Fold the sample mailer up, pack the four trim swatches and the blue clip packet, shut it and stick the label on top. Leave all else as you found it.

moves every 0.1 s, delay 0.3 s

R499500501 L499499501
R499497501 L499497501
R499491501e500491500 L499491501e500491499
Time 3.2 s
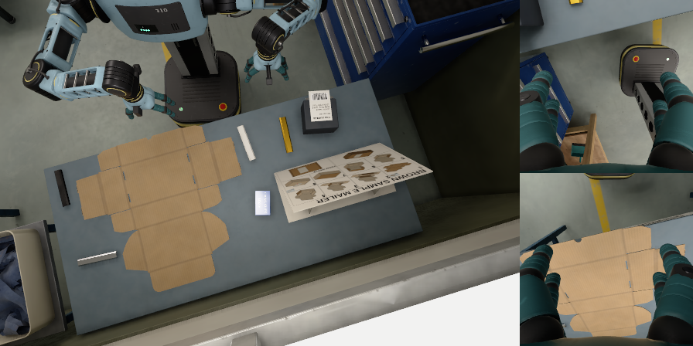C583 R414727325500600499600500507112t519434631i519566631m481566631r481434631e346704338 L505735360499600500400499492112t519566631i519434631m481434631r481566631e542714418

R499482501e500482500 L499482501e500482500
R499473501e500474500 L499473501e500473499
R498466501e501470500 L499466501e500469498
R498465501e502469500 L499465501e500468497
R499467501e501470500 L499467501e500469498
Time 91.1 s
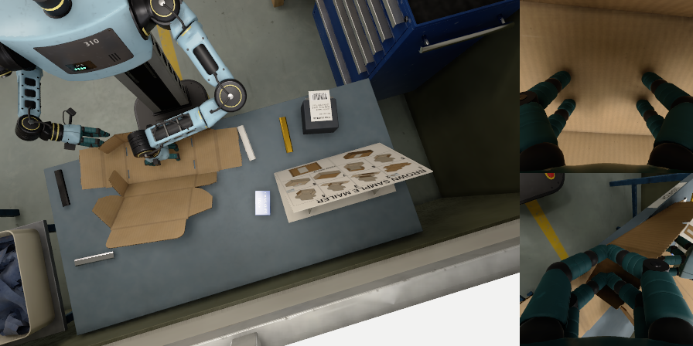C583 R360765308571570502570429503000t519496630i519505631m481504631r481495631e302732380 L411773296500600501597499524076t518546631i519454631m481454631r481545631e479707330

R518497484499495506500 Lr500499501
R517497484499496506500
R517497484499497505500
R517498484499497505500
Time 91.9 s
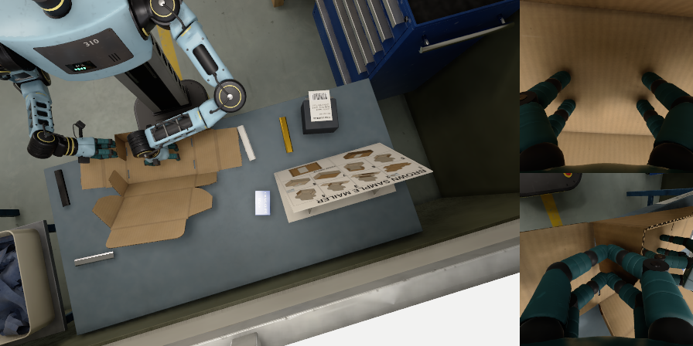C583 R371764298560580509579440513000t519496630i519505630m481504631r481495631e304743356 L411773296501600501597499524076t518546631i519454631m481454631r481546631e479707329

R512500502e499501494
R497499500499500499500e487497497
R476498495501500496500e478492504
R457497493501500493500e473488512 Lr500501500
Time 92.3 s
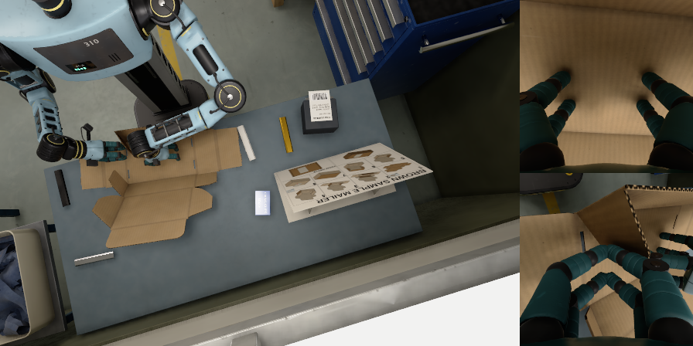C583 R377764297556582508581443513000t519496630i519505630m481504631r481495631e306744352 L411773296501600501597499524076t518546631i519454631m481454631r481545631e479707329

R447497493501500492500e474486520 Lm500490500
R443497497501501490500e479485527
R442498501502502487500e485484532
R441500505502504485500
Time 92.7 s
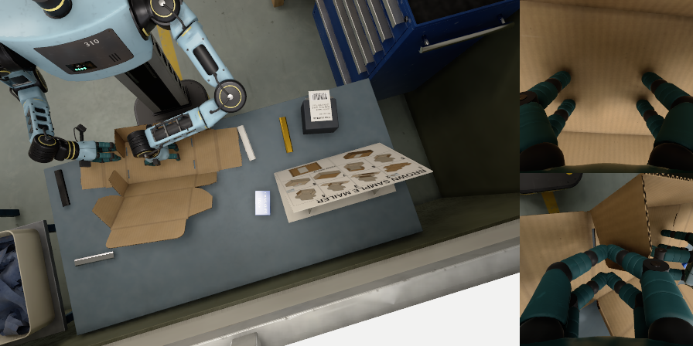C583 R366763295561578509577438512000t519496630i519505631m481504631r481495631e298741355 L411773296500600501597499524076t518546631i519454631m481454631r481545631e479707329

R442503508502505484500
R445506510502505483500 Lt501500500r500501501
R448510510502505483500
R453513511502504482500
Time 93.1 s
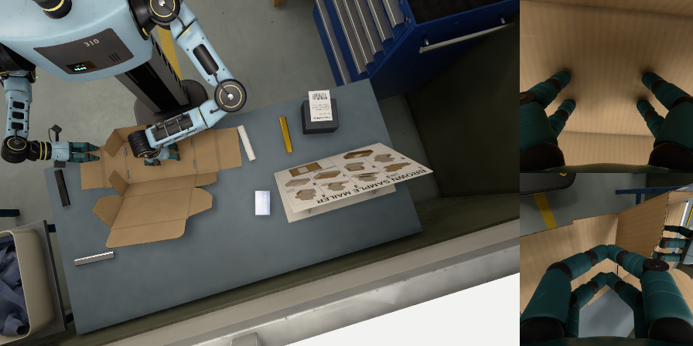C583 R348762296573567508567426508000t519496630i519505631m481504631r481495631e294736365 L411773296500600501597500524076t518546631i519454631m481454631r481546631e479707330

R457517511501505481500e493491510
R463521510501505481500e493494504 Lm500489500
R469526509501505481500e493497498 Lr500501501
R477530507501503481500e492500491
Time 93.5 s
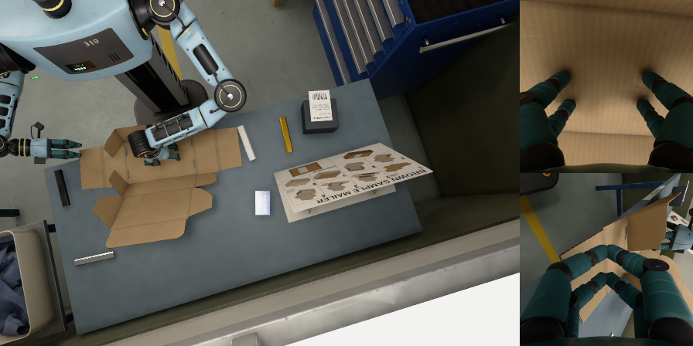C583 R332765299586551505550414503000t519496630i519505631m481504631r481495631e293733372 L411773296500600501597499524076t519546631i519454631m481454631r481546631e479707330

R486536506501502481500e492504483
R493534504500501484500e492505481
R498524503500501490500e496504486 Lt499500500
hold
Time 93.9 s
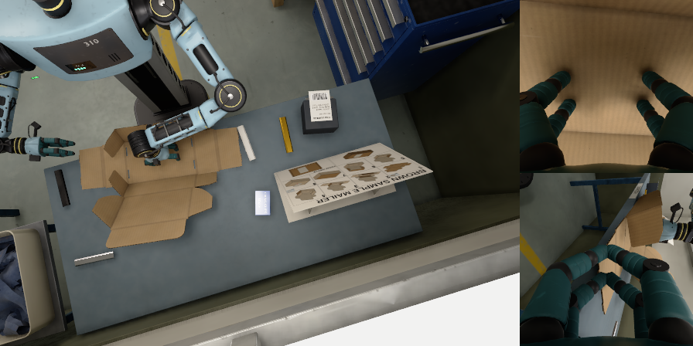C583 R323774302596529502529404501000t519496630i519505631m481504631r481495631e291732369 L411773296500600501597500524076t519546631i519454631m481454631r481546631e479707330

Lr500501501
Lm500488499
hold
R500500499
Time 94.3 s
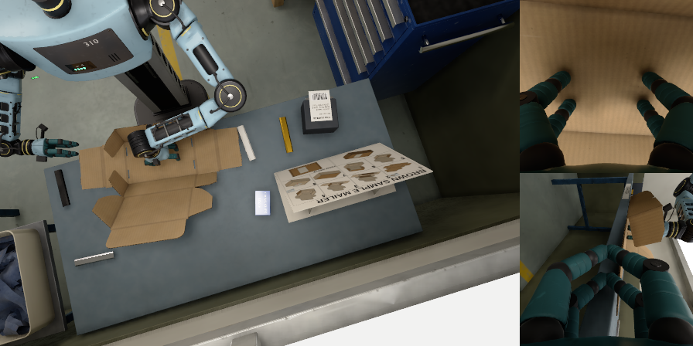C583 R323780303598520501520402501000t519496630i519505631m481504631r481495631e290733366 L411773296500600501597500524076t518546631i519454631m481455631r481546631e479707330

R501500498 L501512502503500500500m500488499 B500500499
R502501496500499500500 L502512502503499500500 B499500496
R504501494500498500500 L504512502 B499500493
R506500492500497500500 L506511502503498500500 B498501490
R508500490501497500500 L508511502503497500500m500487499 B497501487
R510500488500496500500 L511511502503497500500 B497501484
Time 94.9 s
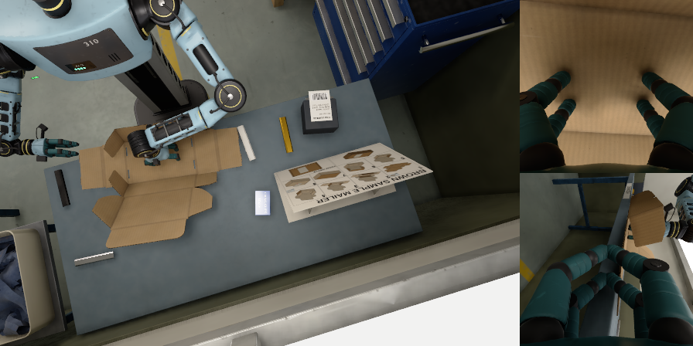C583 R322780303598521501521402501000t519496630i519505631m481504631r481495631e290734366 L411773296500600501597499524076t518546631i519454631m481455631r481546631e479707329

R512500487500496500500 L512511503503496500500 B497501482
R513500485500495500500 L513511503503496500500 B496501480
R514500483500495500500 L515511502503495500500r500499500 B495501479
R514500483500495500500 L516511503503495500500r500498500 B495501478
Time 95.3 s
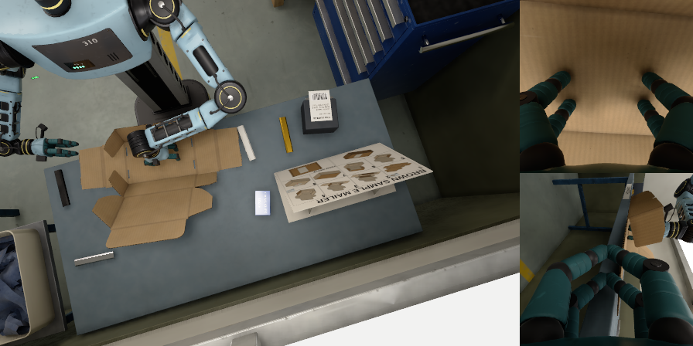C583 R322780303598520501520402500000t519496630i519505631m481504631r481495631e289735367 L411773295500600501597499523076t518546631i519454631m481453631r481547631e479707328

R515501482500495500500 L517511503503495500500m500491499 B496502477
R516500482500494501500 L517511503503494500500t501500500m500492499r500497500 B496502476
R516500481500494501500 L517511503502494500500r500497501 B495502476
R516500482500494501500 L517511503502495500500m500493499r500496501e510498508 B495501476
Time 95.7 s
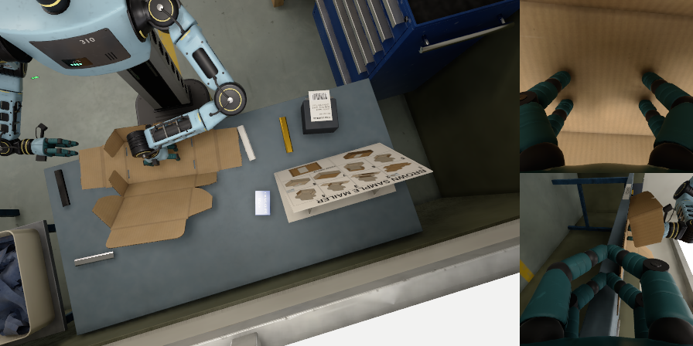C583 R322780303598520500520402500000t519496630i519505631m481504631r481495631e288737369 L411773295500600501597500523076t518546631i519454631m481451631r481548631e480706326

R515500483500495500500 L516511503502495500500m500495500 B496501477
R514500483500495500500 L516511503502495500500m500498500r500495501 B496501479
R514500484500495500500 L515510503502495500500m500502501 B496501481
R512500486500496500500 L514510503501496500500i500499501m500503501r500493502 B496501482
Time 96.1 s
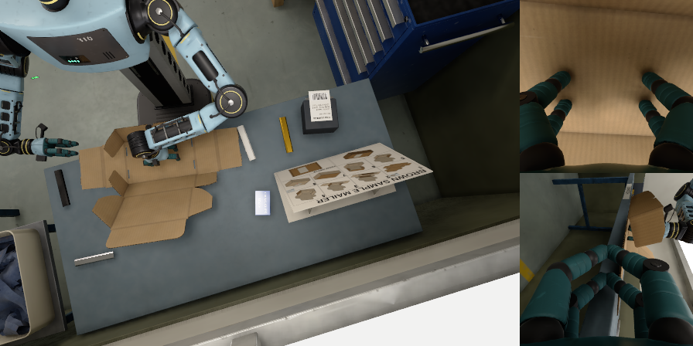C583 R322780303598521501521402501000t519496630i519505631m481504631r481495631e288739370 L411773295500600502597499523076t519547631i519454630m481446630r481549630e480705324

R511500488500496501500 L513510503501496500500t500499501m500505501r500492502 B497501484
R509500490500497501500 L511510503501497500500m500507501 B498501487
R508500491500497501500 L509511502502497500500t500498501m500508501r500491502 B498501490
R506500493 L507511502i500499501m500509501 B498501493
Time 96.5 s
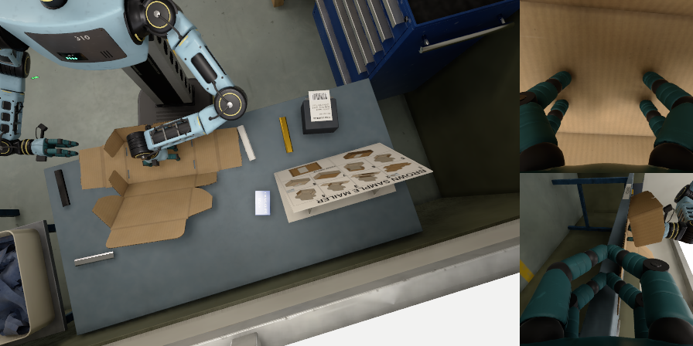C583 R322780303598520501520402500000t519496630i519505631m481504631r481495631e288740370 L410773295501600502597499523076t519547631i519455630m481446630r481549630e480704322

Lm500511501r500490501
L504511502t500499500m500512501
Li500500502m500512501r500490501
Lm500513501
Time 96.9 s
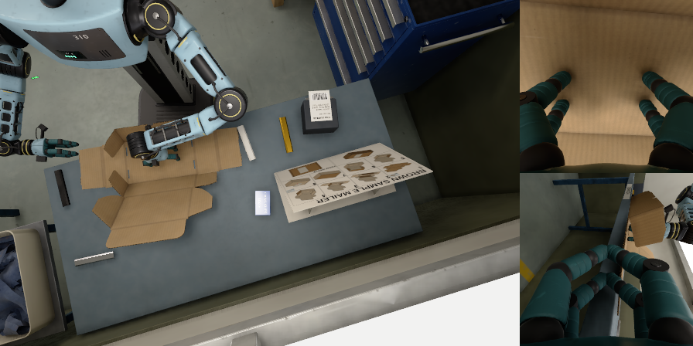C583 R322780303598521501521402501000t519496630i519505631m481504631r481495631e288740369 L411773295501600503597498523076t519546632i519454631m481447630r481548631e481704322

Lm500513501r500490501
Li500501501m500512501
hold
Lt500501499i500502500r500490501
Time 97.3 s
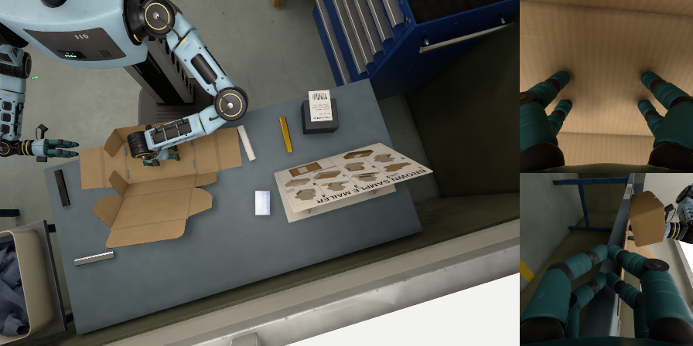C583 R322780303598521501521402501000t519496630i519505631m481504631r481495631e288740369 L411773295500600502597499523076t519545632i519453632m481452631r481547631e481703322

Lt500502499
Lm500510501
Lt500501500i500503500r500489501
hold
hold
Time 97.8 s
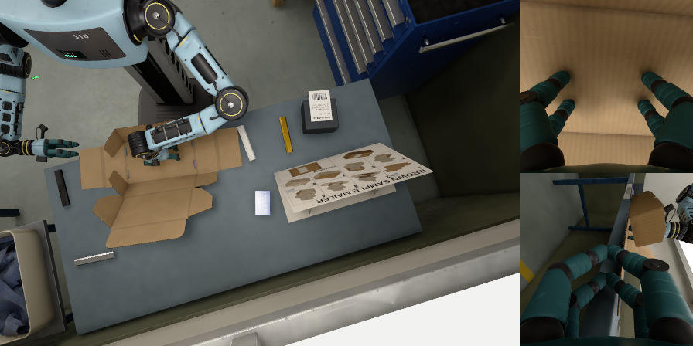C583 R322780303598521501521402501000t519496630i519505631m481504631r481495631e288740369 L411773296500600502597499523077t519546631i519453631m481454631r481547631e481703322

R510502501 L501503500500500500500
R518502503 L501506500r500488501
R522499504500500499500 Li500504500
R520492505 L502507500
R515484502498500498500
R510478500496499499500 Li500502500m500508501
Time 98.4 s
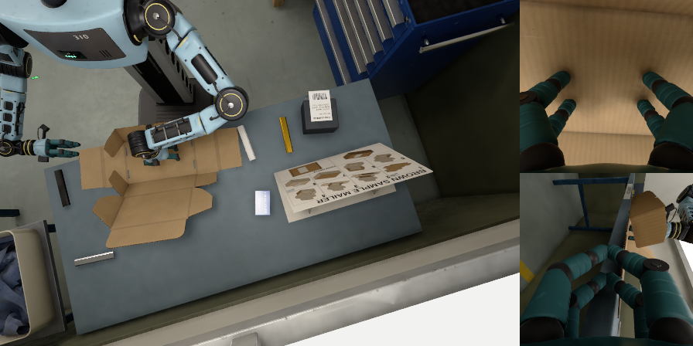C583 R326781303598521501521402500000t519496630i519505631m481504631r481495631e289741371 L411773295500600501597499523076t519547631i519454631m481455631r481546631e481704322

R508474499494499499500
R508473498493498500500 Li500501500m500507501
R509473496493498500500e502500504
R510473494493498500500t500523485i500465473 Lm500506501
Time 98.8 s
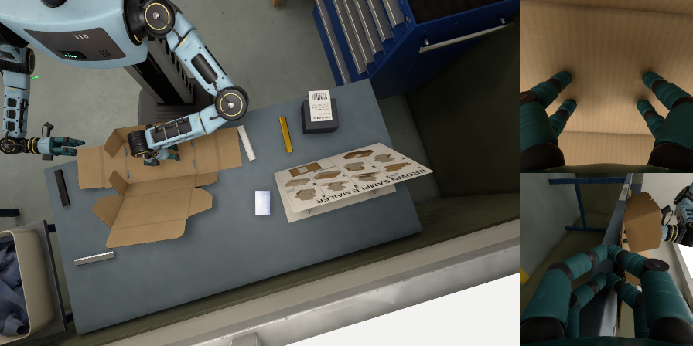C583 R330775304598520501520402503000t519496630i519505631m481504631r481495631e290741374 L411773295500600501597499523075t519547631i519455631m481456631r481546631e481703322

R512475491495500499500t500517490i500472481m500473481r500528481 Li500499500
R513477489496501499500t500504497i500490494m500491494r500510494
R514478487498503499500t500494501i500504500m500505500r500496500 L501507500r500490500
R515478486500504500500t500492501i500507500m500508500r500492500 Li500499500m500506500
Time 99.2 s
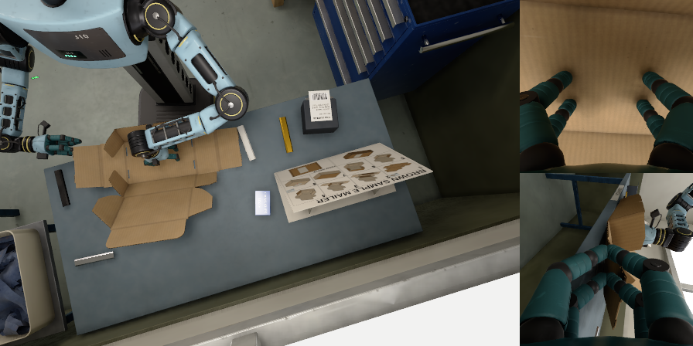C583 R332766303598520501520403511000t519496630i519505631m481504631r481495631e290740375 L411773295500600501597499523075t519547631i519456631m481455631r481545631e481703322

R515478487503506500500t500491502i500509501m500511501r500491501 Li500499500
R515478489505508499500t500493501m500511501 Lr500491500
R515480492508510499500t500492500i500509500m500513500r500491500 Li500499500m500505501
R516483496509510498500t500495500i500508501m500505500r500494500e511502512 Lr500492501
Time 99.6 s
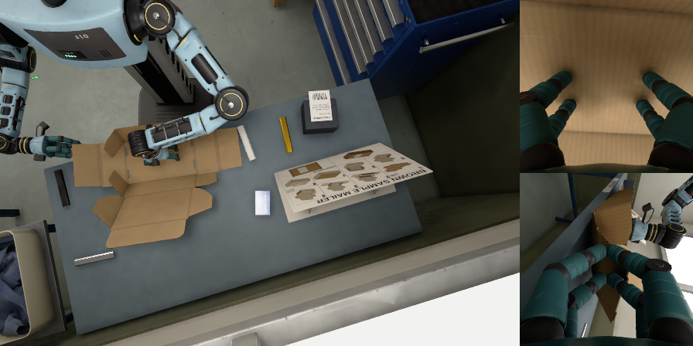C583 R337759299598520497520403513003t519490631i519509630m481509630r481491630e291741375 L411773295500600501597500523075t519547631i519455631m481455631r481545631e481703322

R516487500510511498500t500492500i500514500m500507500r500491500
R517491503511511498500i500513500m500503500r500494500
R518494505512512497500t500490500i500519500m500508500r500490500 Li500498500
R519496507512512497500t500495500i500514500m500504500r500495500 Lm500504501r500493501
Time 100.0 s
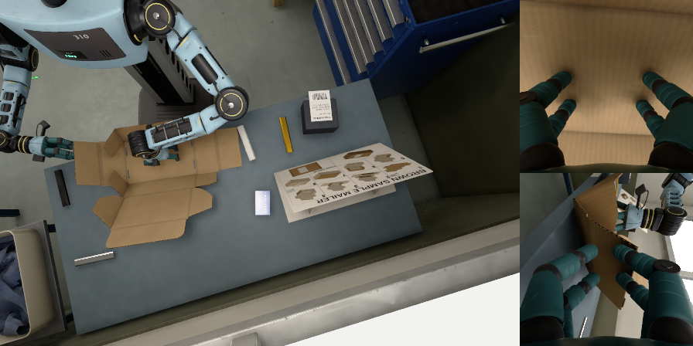C583 R342752296597519489520402502019t519482631i519516630m481520631r481482631e294741378 L411773295500600501597500523075t519547631i519455631m481455631r481545631e481703322

R521497509511511496500t500490500i500519499m500510500r500489500
R521497510511511496500t500495500i500513499m500506500r500494500
R522498512511511496500t500488500i500519498m500513500r500487500 Li500501500
R523499513512511497500t500495500i500511500m500506500r500494500 Li500501500m500503501r500494501
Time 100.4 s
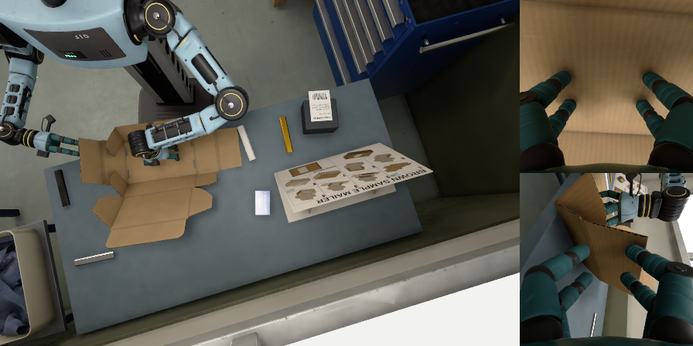C583 R348750298596519478516402486042t519473631i519531630m481526631r481474631e298741386 L411773295500600501597499523077t519547631i519454631m481455631r481545631e481703322

R524500515512511499500t500487500i500518499m500514500r500486500e520491530
R523500514512510500500i500514499
R516500510508508500500i500511499
Ri500504500
